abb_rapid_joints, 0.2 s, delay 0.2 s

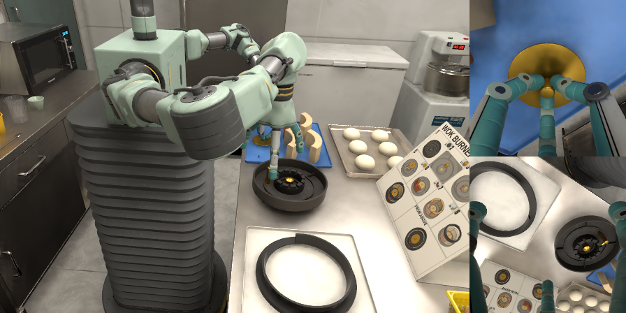R joints 109 54 -91 124 -112 118 121, 389 -242 281, 0 0 -100, 0 100 0, 142, tips 0 -82 147, 71 41 147, -71 41 147. L joints 90 60 -119 119 -126 77 -67, 391 315 31, 0 0 -100, -29 -96 0, 9, tips 0 12 147, 11 -7 146, -11 -7 147. Torso joints 380. Base. Camera 334 -914 688, -5 85 -53, 100 7 3
T_ROB_R: MoveAbsJ [108.9,53.7,-90.6,123.8,-112.3,117.9,121.3], vmax, fine, tool0;
T_ROB_R: g_MoveTo 142.1;
T_ROB_R: Set_thumb [0.0,-81.8,146.7];
T_ROB_R: Set_index [70.7,40.7,146.7];
T_ROB_R: Set_middle [-70.8,40.7,146.7];
T_ROB_L: MoveAbsJ [90.4,60.3,-118.6,118.9,-126.3,77.3,-67.0], vmax, fine, tool0;
T_ROB_L: g_MoveTo 9.1;
T_ROB_L: Set_thumb [0.0,11.9,147.0];
T_ROB_L: Set_index [11.1,-6.6,146.4];
T_ROB_L: Set_middle [-10.9,-7.0,147.4];
Set_torso [379.7];
Set_base [0.0,0.0,0.0];

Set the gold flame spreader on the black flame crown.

T_ROB_R: MoveAbsJ [108.9,53.8,-90.7,123.8,-112.3,117.9,121.3], vmax, fine, tool0;
T_ROB_L: MoveAbsJ [97.0,52.1,-114.1,121.9,-121.2,85.3,-66.8], vmax, fine, tool0;
T_ROB_L: g_MoveTo 0.0;
T_ROB_L: Set_thumb [0.0,0.9,141.0];
T_ROB_L: Set_index [-1.9,0.5,138.4];
T_ROB_L: Set_middle [3.2,3.1,138.3];
Set_base [0.0,0.2,0.0];
